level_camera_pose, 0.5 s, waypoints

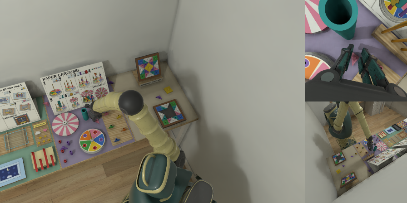R -256 1603 814, -18 97 18, 71 0 71, 25. Base. Camera 2452, 8 85 51, 100 -10 0
R436901454482597518571500571025 B500500500

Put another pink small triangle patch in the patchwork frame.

R436904454
